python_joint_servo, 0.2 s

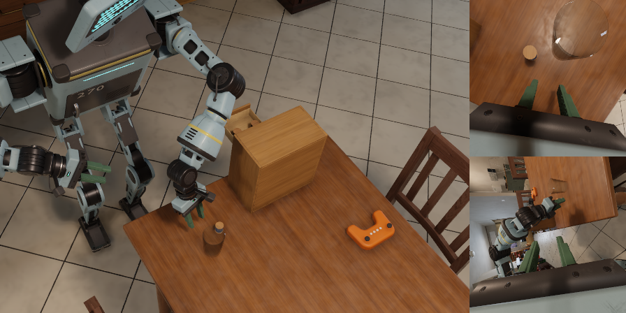R joints 122 77 -103 135 -71 22 -127, 425 -153 272, 34 83 -44, 0 -47 -88, 35. L joints 123 9 -126 82 -97 57 -85, 585 72 60, 28 10 -95, 30 -96 -1, 39. Torso joints 414. Camera 1397 -464 1665, -48 39 -79, 54 84 8
right.servo_j([2.126, 1.336, -1.806, 2.349, -1.241, 0.376, -2.209])
right.gripper.move(0.035)
left.servo_j([2.144, 0.159, -2.196, 1.425, -1.691, 1.002, -1.490])
left.gripper.move(0.039)
torso.move(0.414)

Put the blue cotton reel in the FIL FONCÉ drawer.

right.servo_j([2.127, 1.337, -1.805, 2.349, -1.240, 0.377, -2.209])
left.servo_j([2.171, 0.189, -2.210, 1.470, -1.721, 0.993, -1.525])
left.gripper.move(0.045)
